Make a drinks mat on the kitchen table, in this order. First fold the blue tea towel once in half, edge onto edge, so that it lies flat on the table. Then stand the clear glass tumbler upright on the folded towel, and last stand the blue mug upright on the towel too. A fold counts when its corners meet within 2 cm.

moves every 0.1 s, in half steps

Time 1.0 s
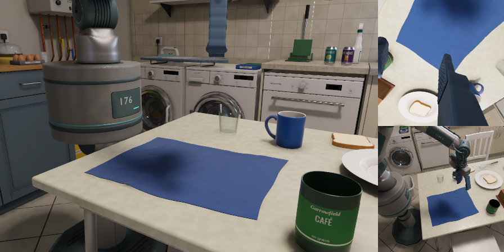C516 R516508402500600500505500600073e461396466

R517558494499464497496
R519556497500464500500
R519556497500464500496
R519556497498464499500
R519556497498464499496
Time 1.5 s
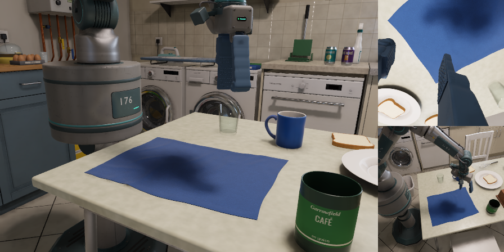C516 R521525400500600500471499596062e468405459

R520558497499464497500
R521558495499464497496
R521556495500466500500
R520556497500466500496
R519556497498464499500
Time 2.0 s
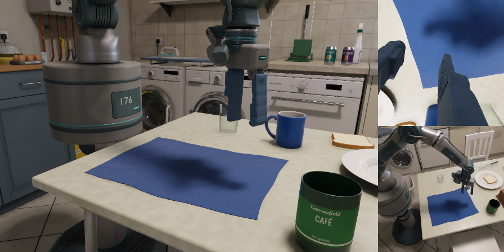C516 R527541399500600501440499580053e475416454

R518554498498464499496
R518556498499464497500
R519558497499464497497
R517552496500466500500
R517544496498470499500
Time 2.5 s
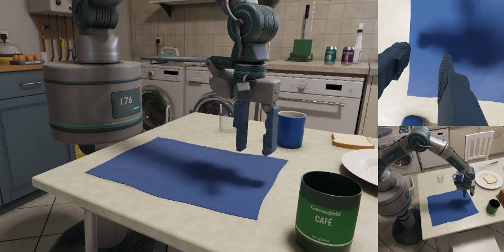C516 R533557397500600501417499556046e482429449

R514534497498478499500
R509524499498484499500
R504512501500490500500
R501502503
hold
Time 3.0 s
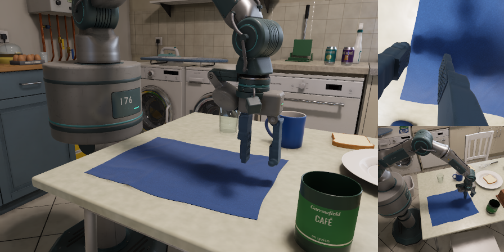C516 R535562397499600501411499546046e484435448

R499496502499500497500
hold
hold
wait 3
R499494504
hold
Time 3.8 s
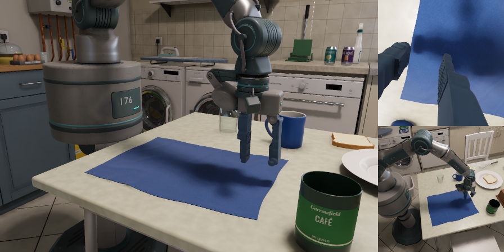C516 R534562397500600500411500546046e484434448

R499496504
hold
hold
R499498502500500500494
R499500502
R499504502
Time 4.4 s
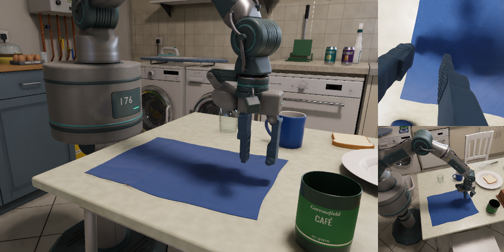C516 R534562397500600501411500546040e484434448

R499508502
R499508502
R499506502
R499506504
R499508504
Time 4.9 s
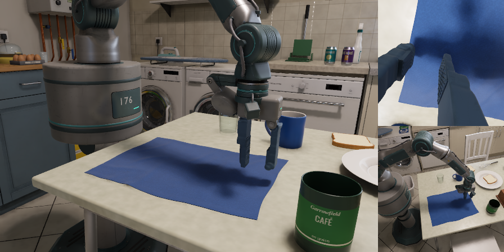C516 R534565397500600501411500546040e484436447

R499508504
R499508504
R499508504
R501508503
R502508501
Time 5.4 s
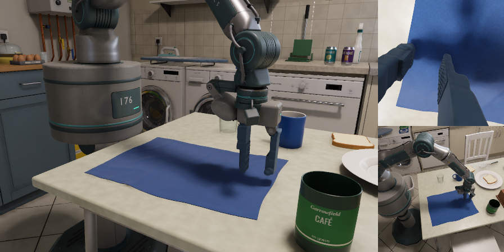C516 R535568397500600501411500546040e485438447

R499508502
R497508501
R497506501
R499506502
R499506502
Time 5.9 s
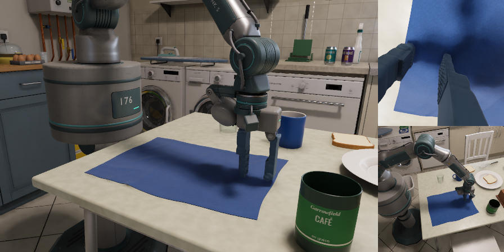C516 R534571397500600501411500546040e485440446

R499508502
R499508502
R499508502
R499498502
hold
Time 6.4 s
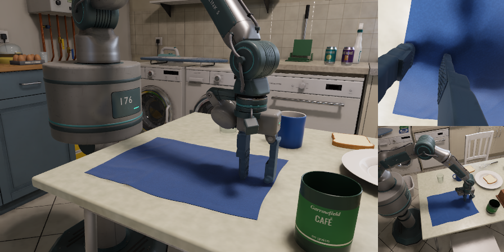C516 R534572397500600501411500546040e486442446

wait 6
R499502502
hold
R499504504
hold
hold
hold
hold
R499504502501500503500
hold
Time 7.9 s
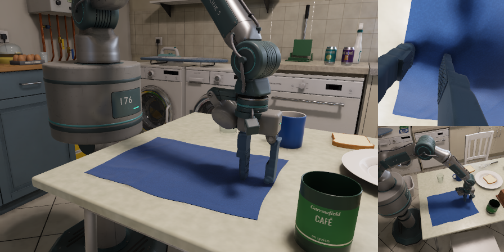C516 R535572397499600501411499546040e486442446

R499504504
R499504504502500501500
R499504504501500503500
R499504504501500503500
hold
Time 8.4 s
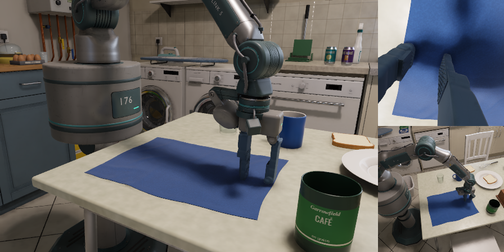C516 R535572397498600502411497546040e486443446

R499502504501500503500
hold
R499504504501500503500
hold
R499504504501500503500
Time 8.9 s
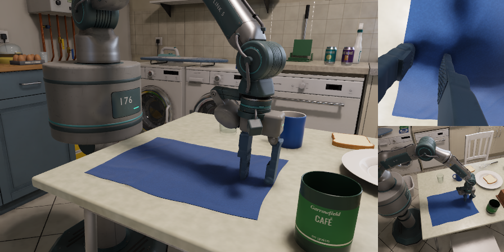C516 R535572397496600502412495546040e487444446

hold
R499504504501500503500
hold
R499504504502500501500
R499504504501500503500
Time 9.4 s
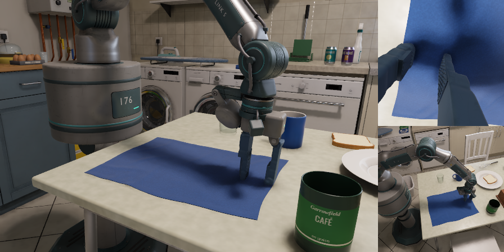C516 R535572397494600503412493546040e487445446

R499504504501500503500
R499504504501500503500
hold
R499504504501500503500
R499498502500500500500
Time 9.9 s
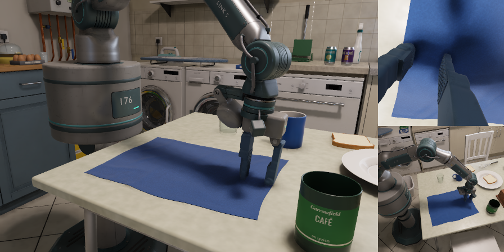C516 R535572397493600504412492546040e488446446

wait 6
R499500502
R499502502
R499504504500500500497
hold
R499504502501500503493
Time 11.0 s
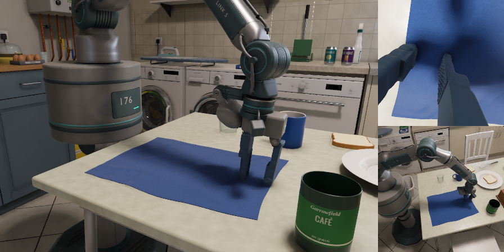C516 R535572397493600504412492546034e488446446

R499502504
R499504504501500503497
R499504504501500503500
R499502504501500503496
R499504502502500505500
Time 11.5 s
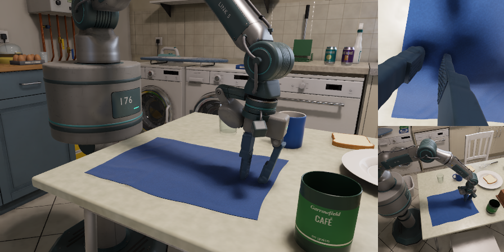C516 R535572397490599505412489546026e488448446

R499504504502500505496
R499504504502500505500
R499504504502500505497
R499504504503500508500
R499504504505500509500
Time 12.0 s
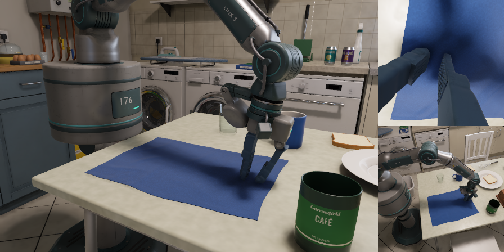C516 R535572397484598508413482546019e489452445

R499504504504500506500
hold
hold
R499498504
R497494503500500500503
R497490503
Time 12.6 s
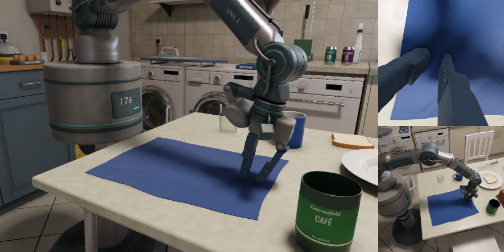C516 R534572397482598510413480546020e490454445

R497488503498498499524
R497488503497498497500
R496490505496500494521
R493496506498500495500
R491496505497500497510
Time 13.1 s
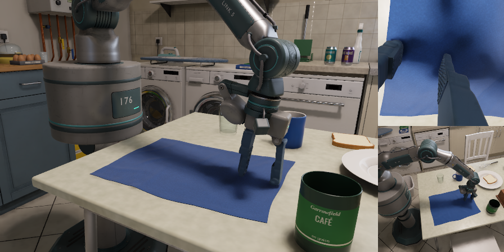C516 R533571397486599507412484545061e489449446

R491498507497500497500
R491500507
R493500506
hold
hold
hold
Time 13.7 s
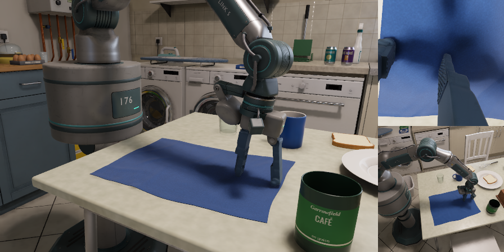C516 R532571398487599506412485546065e488446446

R499500504
R499506504
R499510504
R497512503
R497510503
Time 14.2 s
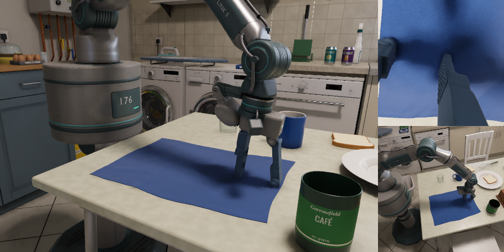C516 R532572398489599505412487546065e488446446

R497506503
R497504503503500503500
hold
hold
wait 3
R497496503
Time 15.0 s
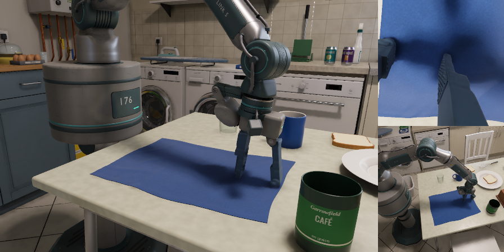C516 R532572398489599506412487546065e488446446

R499490504
R499486502
R502484501
R507488498
R512492496
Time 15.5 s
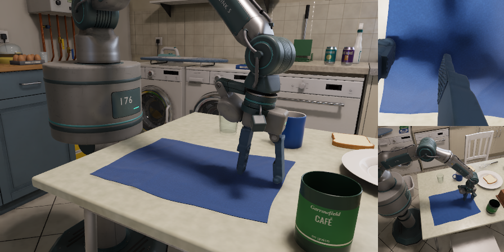C516 R533570397487599506412486546065e488446446

R513496494
R514496492499500502495
R513500494
R512504496
R508506497500500500500
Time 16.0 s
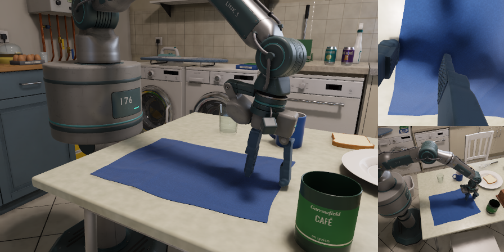C516 R537570395486599506412485546060e489451446

R502506501
R499504502
R499498502500500500500
hold
hold
R499500502
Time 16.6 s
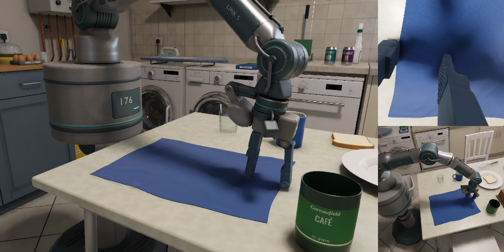C516 R537571395486599507412484545060e490453445

R497504503
R497510503
R497510503
hold
hold
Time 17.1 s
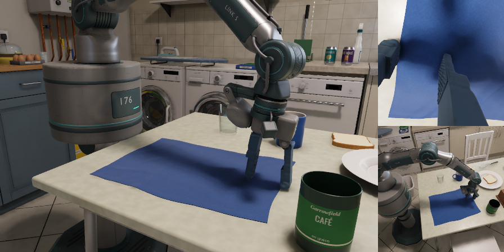C516 R537572395488599506412486545060e490453445

R496506505
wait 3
R496504505501500503500
hold
R494506504500500500500
hold
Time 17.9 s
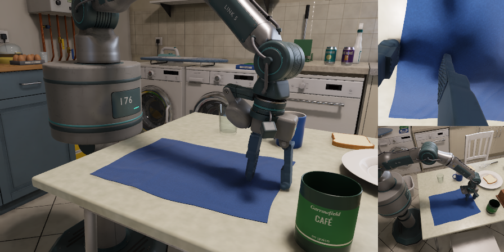C516 R537572395489599506412488546060e489452445

R496504505501500503496
R497506503
R496506505501500503493
hold
R491506507500500504494
